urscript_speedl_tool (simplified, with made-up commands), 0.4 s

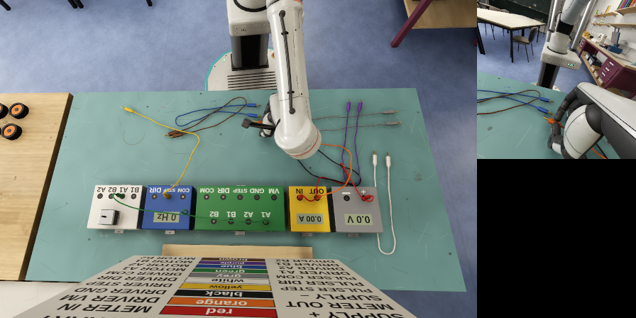R 51 749 374, -28 96 7, 26 0 97, 0, tips 25 53 154, 26 79 156, 9 62 96, -14 59 85, -30 57 77. Base. Camera 774, -4 95 32, 100 5 0

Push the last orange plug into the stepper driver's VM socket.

speedl(in_tool([0.015, -0.019, -0.071, 0.06, -0.39, 0.08]), a=5)
rq_move(255)
set_thumb([0.000, 0.002, -0.003])
set_index([0.000, -0.006, -0.002])
set_middle([0.000, 0.004, -0.012])
set_ring([0.001, 0.003, -0.011])
set_little([-0.001, 0.002, -0.006])
set_base([0.000, 0.000, 0.000])
